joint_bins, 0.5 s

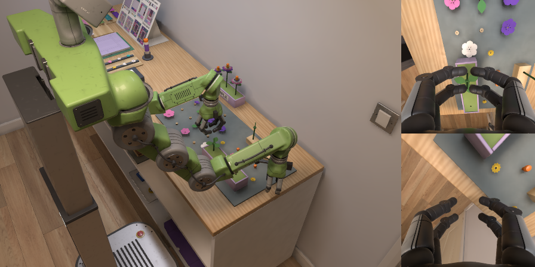R joints 19 36 -14 91 119 149 56, 547 -358 85, 0 0 -100, 72 69 0, 40, tips 18 -28 147, 18 28 146, -18 28 147, -18 -28 146. L joints -28 0 62 51 121 147 -40, 490 -21 144, 0 -1 -100, 99 -15 0, 4, tips 18 11 131, 18 -9 131, -18 -10 130, -18 10 130. Torso joints 762. Base. Camera -178 -898 1180, 42 59 -69, 82 -57 0

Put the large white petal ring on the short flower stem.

128 128 128 128 128 128 128 81 128 128 128 128 128 128 128 128 128 128 128 128 138 129 81 149 164 78 150 42 128 137 128 128 120 128 128 119 128 128 137 128 128 128 128 128
